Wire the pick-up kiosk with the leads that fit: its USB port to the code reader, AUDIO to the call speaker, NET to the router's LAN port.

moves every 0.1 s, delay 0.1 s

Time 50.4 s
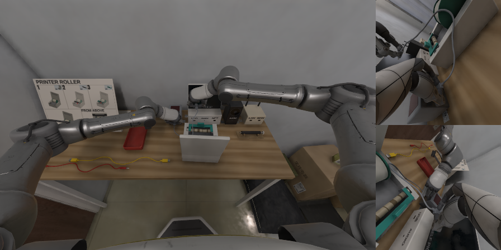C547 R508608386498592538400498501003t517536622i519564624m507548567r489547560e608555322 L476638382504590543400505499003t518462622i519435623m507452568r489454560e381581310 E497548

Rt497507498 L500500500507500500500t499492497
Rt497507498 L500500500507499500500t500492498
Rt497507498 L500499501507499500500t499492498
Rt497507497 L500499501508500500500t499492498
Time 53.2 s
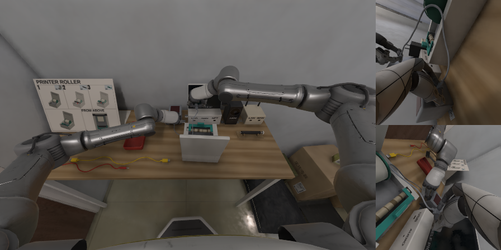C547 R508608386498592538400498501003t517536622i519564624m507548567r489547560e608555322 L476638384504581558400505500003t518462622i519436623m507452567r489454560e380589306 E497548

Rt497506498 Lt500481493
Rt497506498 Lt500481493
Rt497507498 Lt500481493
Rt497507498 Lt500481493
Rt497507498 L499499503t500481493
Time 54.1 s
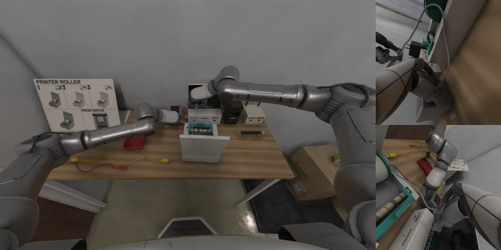C547 R508608386498592538400498501003t517536622i519564624m507548567r489547560e608555322 L476638385504581558400505500003t518462622i519436623m507452567r489454560e380589306 E497548

Rt497506498 Lt500481493i503517492
Rt497507498 Lt500481493
Rt497507498 Lt500481493
Rt497507498 L500499504t500481493
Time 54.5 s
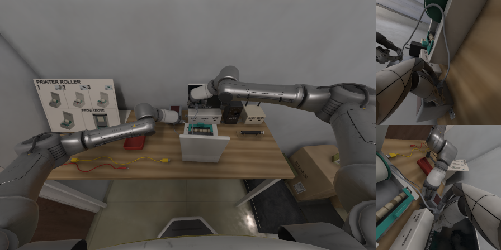C547 R508608386498592538400498501003t517536622i519563624m507548567r489547560e608555322 L476638385504581558400505500002t518462622i520436623m507452567r489454560e380589306 E497548

Rt497507497 Lt500481493
Rt497507497 Lt501481493
Rt497507498 Lt501481493
Rt497506498 Lt501481493
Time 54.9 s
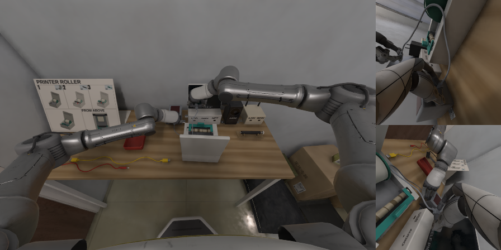C547 R508608386498592538400498501003t517536622i519564624m507548567r489546560e608555322 L476638385504581558400505500002t518462622i520436623m507452567r489454560e380589306 E497548

Rt497506498 Lt501481493
Rt497507498 L499499502t501481493
Rt497507498 L499500500t501481493
Rt497507498 L499500499t501482492
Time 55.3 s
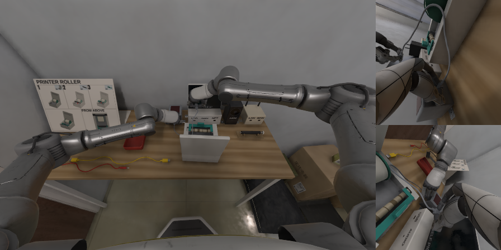C547 R508608386498592538400498501003t517536622i519563624m507548567r489547560e608555322 L476638384504581558400505500002t518462622i520436623m507452567r489454560e380589305 E497548

Rt497507497 L499500497t501482492
Rt497507497 Lt501482492
Rt497507497 L500499498t501482492
Rt497506498 Lt500487495i501512494
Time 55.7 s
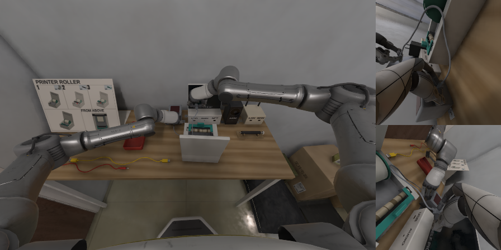C547 R508608386498592538400498501003t517537622i519564624m507548567r489547560e608555322 L476639384504581558400505500002t518461622i520435623m507452567r489454560e380589305 E497548

Rt497506498 Lt500492497i500507497
Rt497506498 Lt500492497
Rt497507498 Lt500492497
Rt497507498 L499498498t500492498i501508497
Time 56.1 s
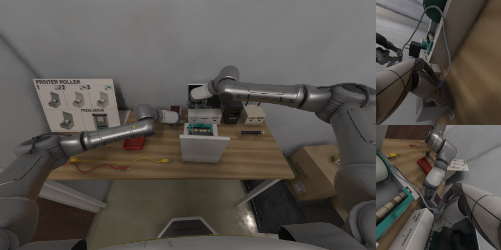C547 R508608386498592538400498501003t517536622i519563624m507548567r489547560e608555322 L476639384504581558400505500003t518462622i519435624m507452567r489454560e380589305 E497548

Rt497507498 Lt500492498
Rt497507498 Lt500491497i501509496
Rt497507498 Lt500489496i501512495
Rt497507497 Lt501487495i502513494
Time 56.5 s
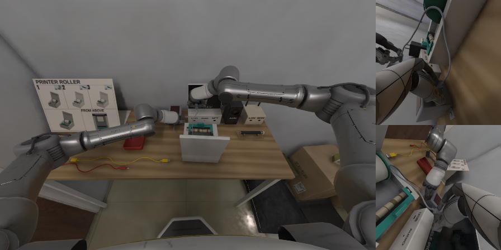C547 R508608386498592538400498501003t517536622i519563624m507548567r489547560e608555322 L476638383504581558400505500003t518462622i518435624m507452567r489454560e380589304 E497548

Rt497507497 Lt501485493i503516492
Rt497507497 Lt501483492i504518491
Rt497506498 L500499497t501482492i503518490
Rt497506498 Lt501482492
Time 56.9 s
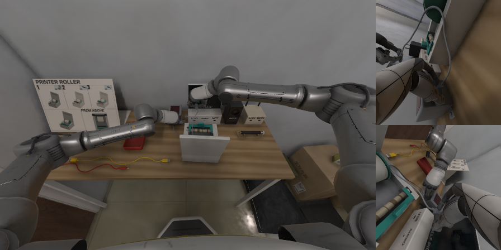C547 R508608386498592538400498501003t517536622i519563624m507548567r489547560e608555321 L476638383504581558400505500002t518461622i521435624m507452567r489454560e380589304 E497548

Rt497507498 Lt501482492
Rt497507498 Lt501482492
Rt497507498 Lt501482492
Rt497507498 Lt501483493i503517491
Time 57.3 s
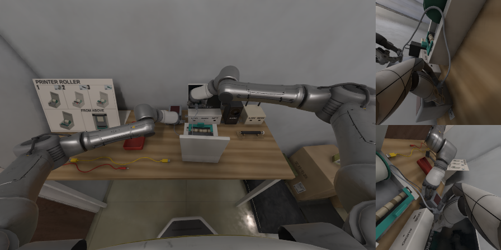C547 R508608386498592538400498501003t517536622i519563624m507548567r489547560e608555321 L476639383504581558400505500002t518461622i518435624m507452567r489454560e380589304 E497548

Rt497507498 Lt500492497i501509496
Rt497507497 Lt500501500i500501500
Rt497507497 Li500499500
Rt497507497
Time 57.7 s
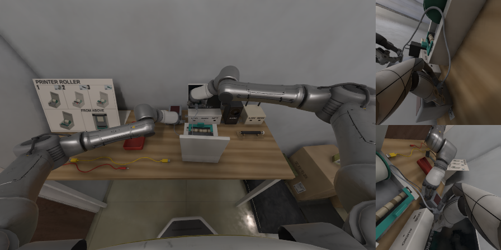C547 R508608386498592538400498501003t517536622i519563624m507548567r489547560e608555322 L476638383504581558400505500005t517463622i518434624m507452567r489454560e379589304 E497548

Rt497506498 L499499499t500500499i500499499
Rt497506498 Lt500501499i500499499
Rt497507498 Lt499506500i499496500m500500501r500501501
Rt497507498 Lt499509501i499491500m500501506r500502505
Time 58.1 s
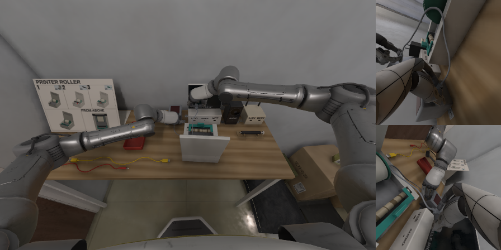C547 R508608386498592538400498501003t517536622i519563624m507548567r489547560e608555322 L476639383504581558400505500008t517465622i518431624m507452568r489454560e379589304 E497548

Rt497507498 Lt498509501r500501506
Rt497507498 Lt499506500i500496500m500500506r500501506
Rt497507498 Lm500500506r500501506
Rt497507497 Lm500500506r500501505
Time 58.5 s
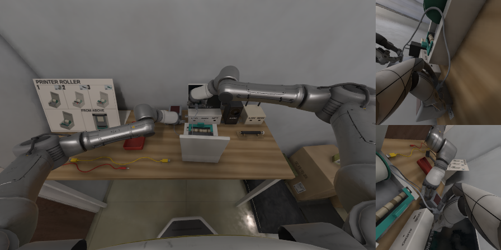C547 R508608386498592538400498501003t517536622i519563624m507548567r489546560e608555322 L476638383504581558400505500020t516474622i517424624m507452576r489456568e379589304 E497548

Rt497507497
Rt497507497
Rt497506498
Rt497506498
Rt497507498
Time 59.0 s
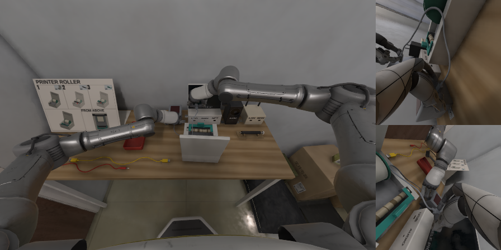C547 R508608386498592538400498501003t517536622i519563624m507548567r489547560e608555322 L476638383504581558400505500020t516474622i518424624m507453580r489456571e379589304 E497548

Rt497507498
Rt497507498
Rt497507498
Rt497507498
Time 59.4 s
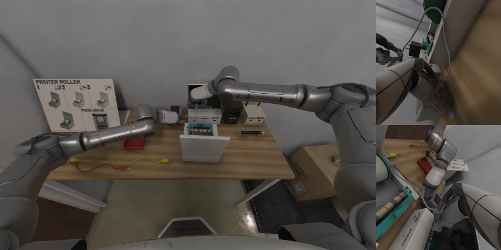C547 R508608386498592538400498501003t517536622i519563624m507548567r489547560e608555322 L476638383504581558400505500020t516474622i518424624m507453580r489456571e379589304 E497548

Rt497507497
Rt497507497
Rt497507497 L500495496
Rt497506498 L500489492
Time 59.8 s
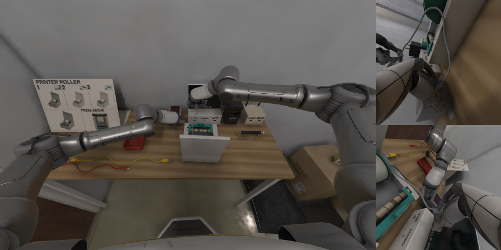C547 R508608386498592538400498501003t517537622i519563624m507548567r489547560e608555322 L476638383504581558400505500020t516474622i518424624m507453580r489456571e379589304 E497548

Rt497506498 L499483488499500501500
Rt497507498 L498478485496500501500
Rt497507498 L495474486492499501500
Rt497507498 L493473487489499501500
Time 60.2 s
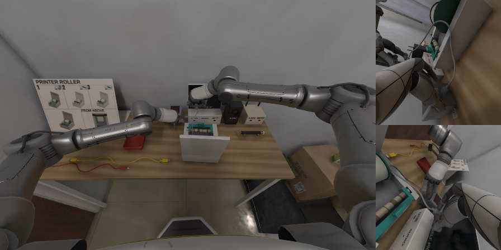C547 R508608386498592538400498501003t517536622i519563624m507548567r489547560e608555322 L475629378503584554400504499020t516474622i518424624m507453580r489456571e376583305 E497548

Rt497507498 L489473489488499502500
Rt497507497 L484474491487499502500
Rt497507497 L483477494488499502500
Rt497507497 L486482496491499501500
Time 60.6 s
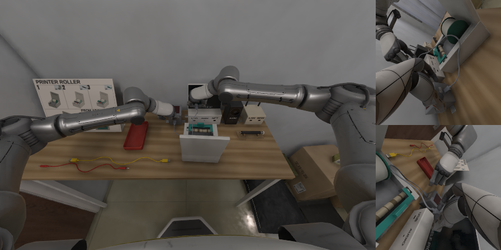C547 R508608386498592538400498501003t517537622i519563624m507548567r489547560e608555322 L468619374499592539400501497020t516474622i518424624m507453580r489456571e371568307 E497548

Rt497506498 L491489498494499501500
Rt497506498
Rt497507498 L499498499
Rt497507498
